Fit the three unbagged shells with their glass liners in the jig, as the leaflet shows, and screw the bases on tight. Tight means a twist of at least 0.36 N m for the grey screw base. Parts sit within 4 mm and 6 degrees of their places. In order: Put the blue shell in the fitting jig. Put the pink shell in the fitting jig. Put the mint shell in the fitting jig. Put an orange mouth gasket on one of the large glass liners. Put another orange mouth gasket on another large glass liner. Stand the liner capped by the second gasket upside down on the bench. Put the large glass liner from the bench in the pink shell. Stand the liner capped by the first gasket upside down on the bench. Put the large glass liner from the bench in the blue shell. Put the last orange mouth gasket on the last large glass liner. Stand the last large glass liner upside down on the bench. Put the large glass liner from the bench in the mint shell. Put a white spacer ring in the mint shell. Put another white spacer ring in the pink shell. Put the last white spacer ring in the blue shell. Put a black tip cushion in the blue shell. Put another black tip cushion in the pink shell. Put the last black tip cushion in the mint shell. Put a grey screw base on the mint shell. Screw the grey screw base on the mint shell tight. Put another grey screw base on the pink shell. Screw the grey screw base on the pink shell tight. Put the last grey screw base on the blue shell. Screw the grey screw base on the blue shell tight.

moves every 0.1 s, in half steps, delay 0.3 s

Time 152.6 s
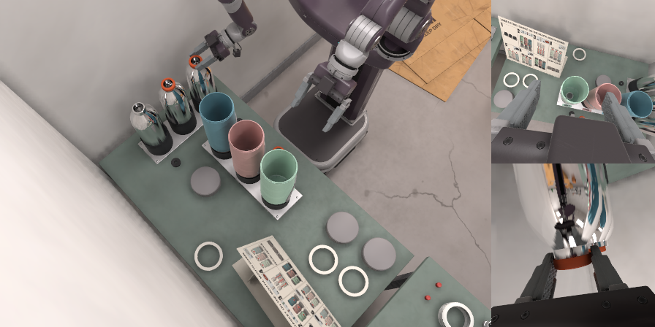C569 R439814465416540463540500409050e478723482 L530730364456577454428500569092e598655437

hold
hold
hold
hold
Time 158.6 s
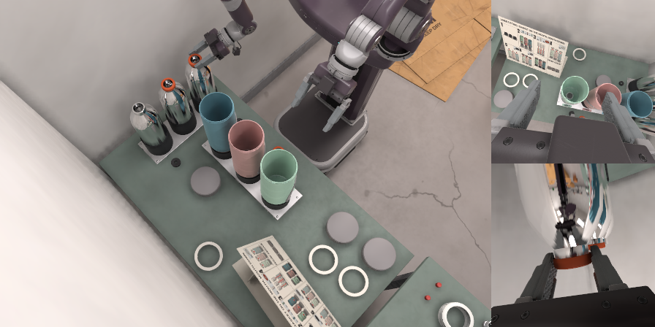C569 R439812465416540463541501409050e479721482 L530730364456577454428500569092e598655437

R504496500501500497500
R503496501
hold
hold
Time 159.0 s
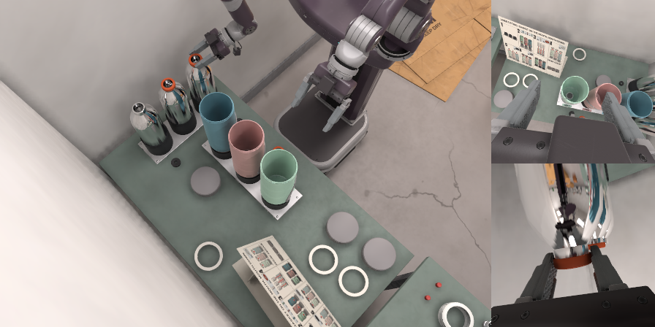C569 R440812466416541464540501408050e479721482 L530730364456577454428500569092e598655437

hold
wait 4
R503496501501500497500
hold
hold
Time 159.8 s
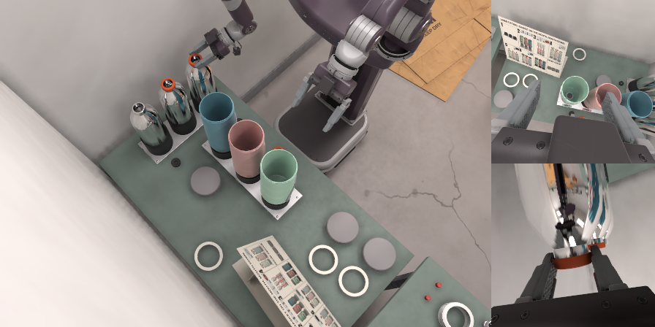C569 R439812465416541464540500408050e479720482 L530730364456577454428500569092e598655437

R505498502
R505498502501500497500
hold
hold
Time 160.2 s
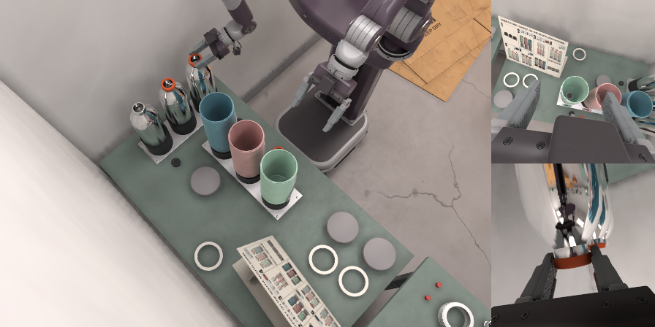C569 R439812465417542464540500408050e479719482 L530730364456577454428500569092e598655437

hold
hold
hold
R503496501502500499500
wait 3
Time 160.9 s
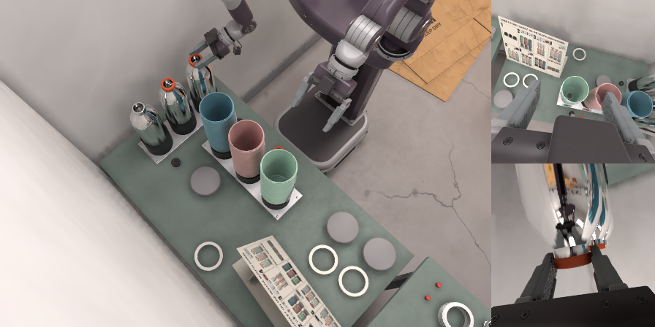C569 R440812466417543464540500408050e479719482 L530730364456577454428500569092e598655437

R504498503502500499500
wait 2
R501496502
hold
R503494501502500499500
R505488502
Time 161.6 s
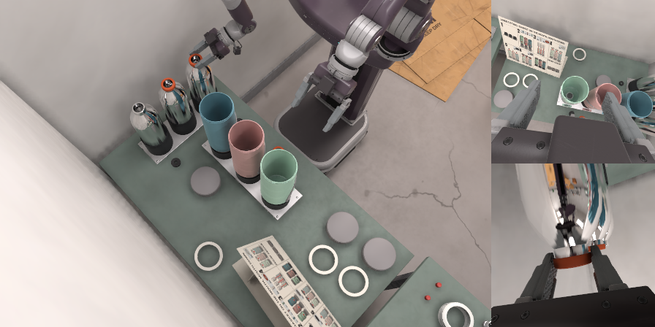C569 R440812466417544464540500408050e479719482 L530730364456577454428500569092e598655437

R505482502
R504470503
R503460501501500502500
R503454501
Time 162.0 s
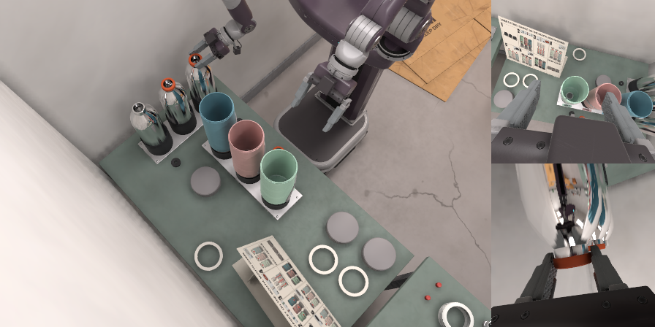C569 R440811465418544464540500408050e479718482 L530730364456577454428500569092e598655437

R501452502
R501450502
R501450502
R503450501
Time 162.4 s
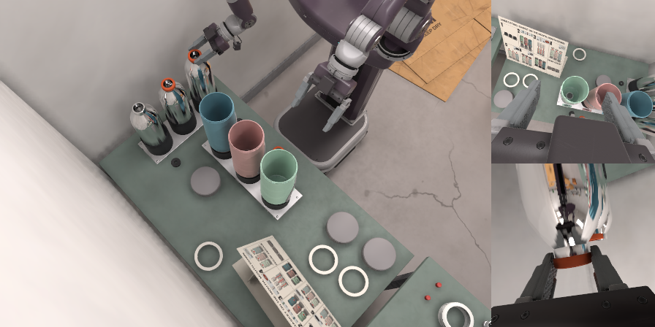C569 R440804466418544464540500408050e481710483 L530730364456577454428500569092e598655437

R502450499
R502450499
R500450500
R500450500
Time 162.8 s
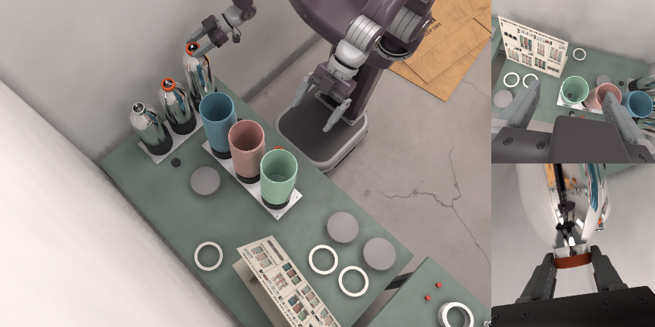C569 R440794466418544464540501408050e485700485 L530730364456577454428500569092e598655437

R500450500
R500450500
R497454499
R500464500
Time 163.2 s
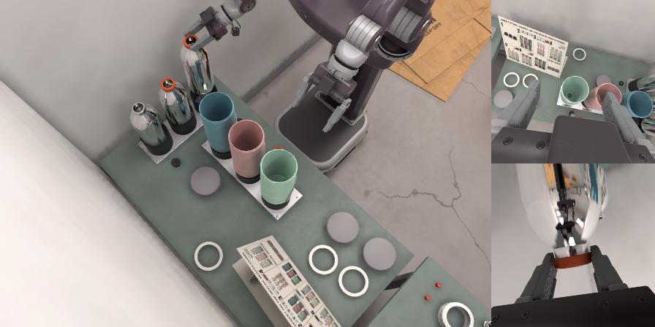C569 R440784466418544464540501408050e490690488 L530730364456577454428500569092e598655437

R502476499
R503484501
hold
hold
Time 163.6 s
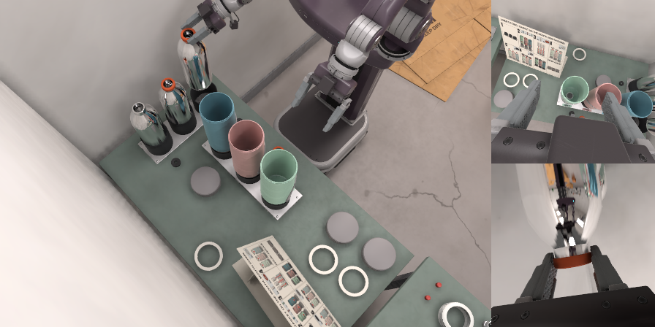C569 R439775465418544464540501408050e496682490 L530730364456577454428500569092e598655437

hold
hold
hold
R503498501
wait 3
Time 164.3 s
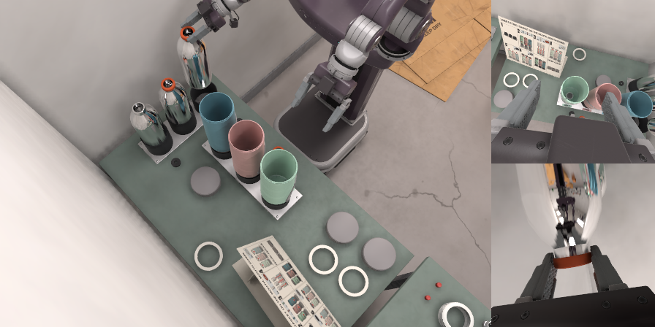C569 R439774465418544464540501408050e497680491 L530730364456577454428500569092e598655437

R503492501 L503494501
R503480501e497484499 L503482501e500484500
R503464501e497466499 L503466501e500466500
R503450501e503454501 L504452503e500456500
R504444503e509448504 L504446503e504456503
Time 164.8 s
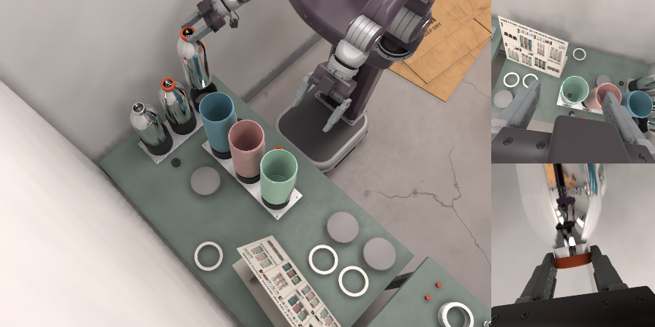C569 R439774465418544464540501408050e497680491 L530730364456577454428500569092e598655437

R504446503e506450504 L503448501e501458502
R503454501e500458500 L504456500e499460498
R502456499e499460498 L503460501e499458498
R502458499e497462499 L503462501e499458498
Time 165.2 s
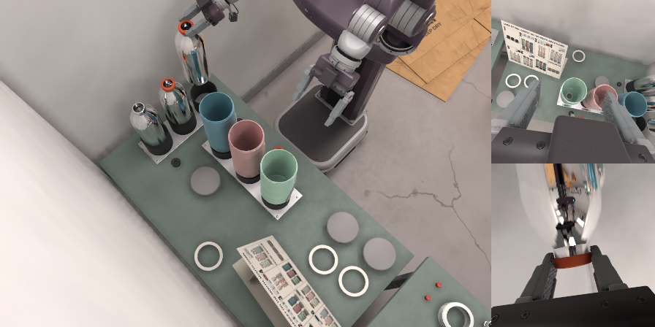C569 R439765465418544464540501408050e498671491 L530720364456577454428500569092e599647437

R503468501e491470496 L503470501e495460496
hold
hold
hold
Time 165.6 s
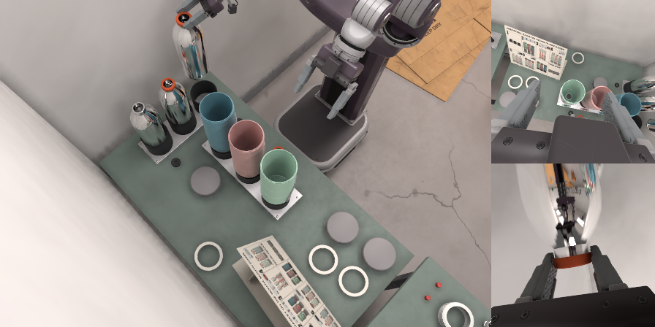C569 R439756465418544464540501408050e498662491 L530711364456577454428500569092e599638437

hold
hold
hold
R505486497498498501500
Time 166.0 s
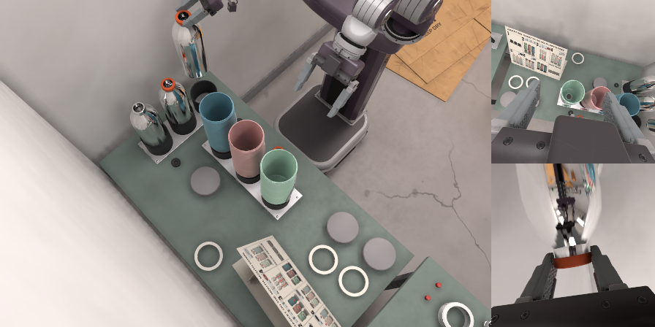C569 R439755465418544464540501408050e496661490 L530710364456577454428500569092e598635437

R510476493498496501500 L502496504
R518464486497490499500 L501492506498502501500
R524452481496486500500 L499490507499502503497
R528446476496486500500 L497488508499502503507
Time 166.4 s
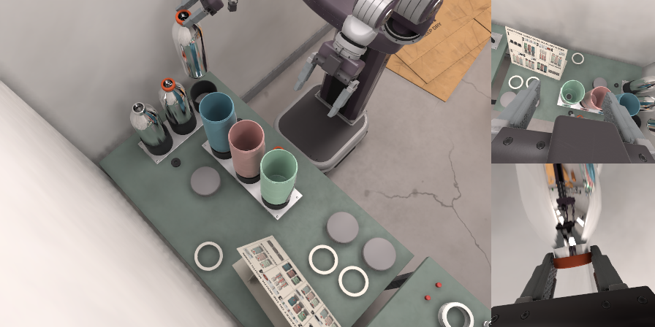C569 R439754465418544464541500409050e497660491 L530710364456577454428500569092e598635437

R528448472496486502500 L497488511497504504508
R527450468499484503500 L497490511
R527454468500484504500 L497490508499502503500
R527460470502486504500 L497490508499502503500
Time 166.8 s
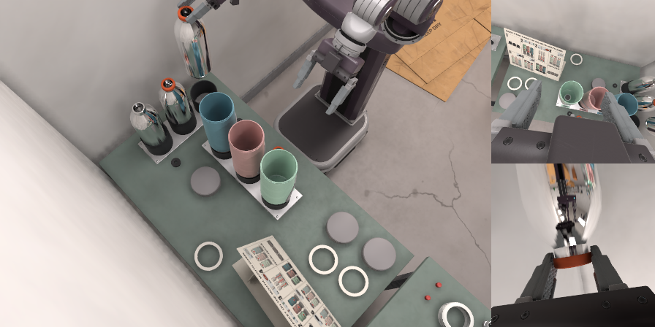C569 R443745461421544456548498412050e505653494 L529708365454576454428500570089e599635438

R529466469503486505500 L496490509499504503496
R531472468505486506500 L496488509
R532474466506486508500 L497488508496502502500
R534476465507486510500 L497490511496502502500
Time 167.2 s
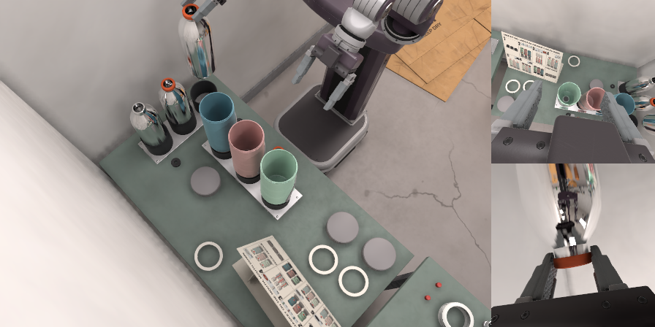C569 R449736454426543448557499418050e514647497 L528706367452575454430499571087e600635439

R535478462508486512500 L497490511499504503496
R534478460510486511500 L496490509499504503500
R533478459511484512500 L496490509499502503500
R533480459512484514500 L497488511497502504500
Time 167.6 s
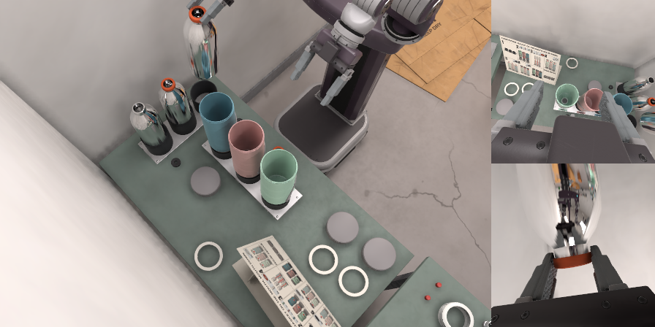C569 R455731447429542443565507424050e520645497 L526704369450573453431500573083e601635440

R534480460512486514500 L498488510497502504496
R531482459512486514500 L497490511499504503500
R531484459513486516500 L496490509
R527486461513486516500 L496488509498502501500
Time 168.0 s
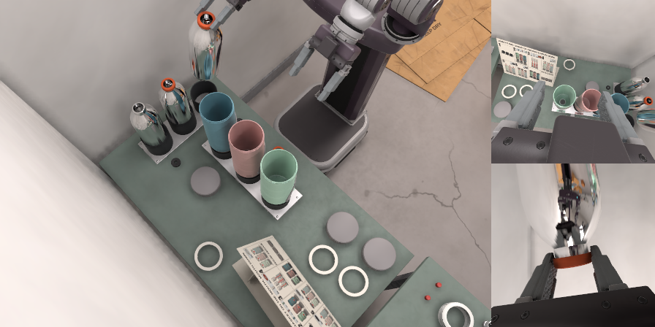C569 R462728438432541440571519432050e524643496 L525703370448572453433499574079e602635441

R527490464512486514500 L496488509496502502496
R524492468510488515500 L498490510497504504500
R524492472510490515500 L498490510
R524494472509490513500 L498488510499502503500
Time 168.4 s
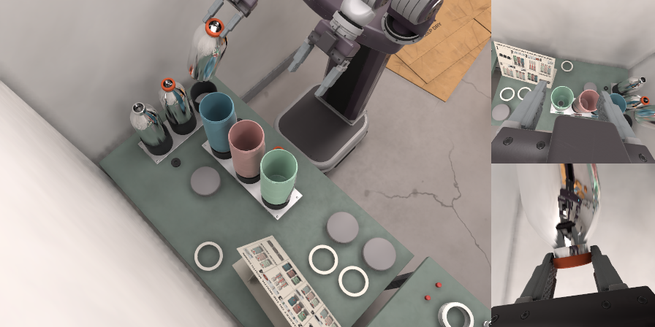C569 R468725429433540437574533442050e527643495 L524700372446571454434499575075e603635442

R523496475509490513500 L497488511499502503496
R521498476510490515500 L497488511498504501500
R519498477510490515500 L497488511498504501500
R519498477510490515500 L496488509497502504500
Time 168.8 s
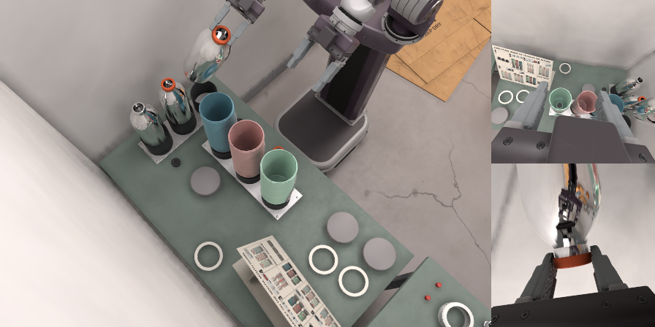C569 R473724422434538435575544450050e528643491 L523699374444569454436499576071e605635443

R519498477508492516500 L496490509497502504495
R519498477508492516500 L497490511
R519500477509492518500 L497490511499504503500
R519500479509492518500 L496490509
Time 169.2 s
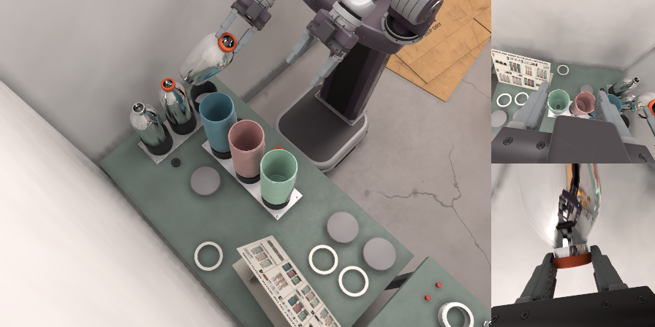C569 R477725417435537433573555459050e528644488 L522696375442567454437499578067e606635444

R519502479509490518500 L496490509498502501496
R516500478507490519500 L497488511496504502500
R516502478507492519500 L497488511
R517502480507494519500 L497490511499502503500
